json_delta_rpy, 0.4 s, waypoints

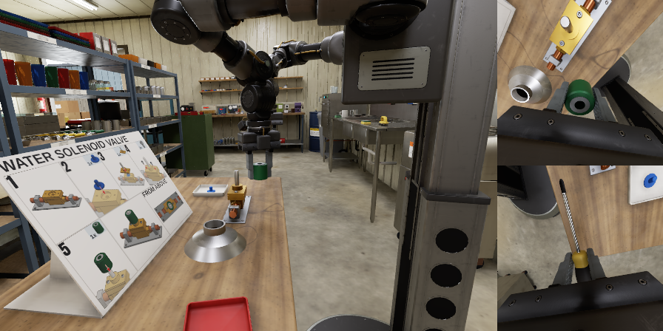R 400 -267 176, 0 1 -100, 97 24 0, 26. L 344 61 138, 0 0 -100, -79 -61 0, 43. Camera 137 759 336, 32 -92 -23, -95 -32 -3

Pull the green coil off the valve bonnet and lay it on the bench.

{"right": {"position": {"x": 0.5, "y": -0.2, "z": 0.4}, "rotation": {"roll": 0.1, "pitch": 0.1, "yaw": 0.0}, "grip": 0.00}, "left": {"position": {"x": -19.6, "y": 8.6, "z": -89.5}, "rotation": {"roll": 0.2, "pitch": 0.3, "yaw": 0.0}, "grip": 0.30}}
